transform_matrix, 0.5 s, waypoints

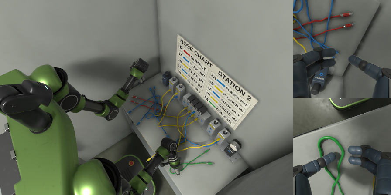R 392 -193 10, 0 0 -100, 21 98 0, 23, tips 0 -20 130, 12 19 131, -12 19 130. L 515 399 182, 0 0 -100, -26 97 0, 24, tips 0 21 130, 12 -20 131, -12 -20 131. Base. Camera 212 -380 1277, 22 48 -85, 83 -54 -10
right matrix: -0.978 0.210 0.001 0.392 0.210 0.978 -0.001 -0.193 -0.001 -0.001 -1.000 0.010; gripper: 0.023; thumb: 0.000 -0.020 0.130; index: 0.012 0.019 0.131; middle: -0.012 0.019 0.130
left matrix: -0.966 -0.259 -0.001 0.515 -0.259 0.966 -0.002 0.399 0.001 -0.002 -1.000 0.182; gripper: 0.024; thumb: 0.000 0.021 0.130; index: 0.012 -0.020 0.131; middle: -0.012 -0.020 0.131
base: 0.000 0.000 0.000

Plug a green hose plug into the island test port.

right matrix: -0.933 0.341 0.119 0.441 0.343 0.939 -0.002 -0.225 -0.112 0.039 -0.993 0.065; gripper: 0.024; thumb: 0.000 -0.021 0.130; index: 0.012 0.020 0.131; middle: -0.012 0.020 0.130
left thumb: 0.000 0.021 0.129; index: 0.012 -0.019 0.131
